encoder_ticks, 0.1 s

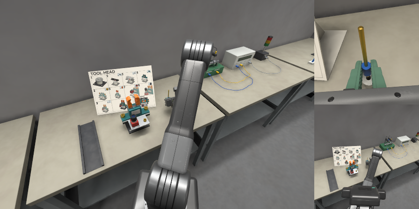R joints 9 60 83 117 36 37, 705 44 58, 76 41 -50, 47 -88 0, 14. Torso joints 539. Base. Camera -85 11 736, 72 10 -68, 14 -99 0
2152,2735,2997,3376,2457,2471,14,539,0,0,2048

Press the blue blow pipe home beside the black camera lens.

2151,2727,2998,3368,2453,2482,0,539,0,0,2048
